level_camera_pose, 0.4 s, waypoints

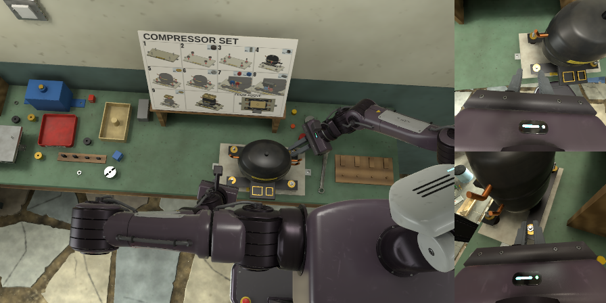R 226 1280 436, -70 67 -25, -34 0 94, 12. L -13 1209 308, 13 82 56, 97 0 -23, 32. Base. Camera 1339, 0 95 32, 100 0 0
R557820359430567475466500594012 L497802327513582556597500477032 B500500500

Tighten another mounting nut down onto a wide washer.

R556820359426567497496500600000
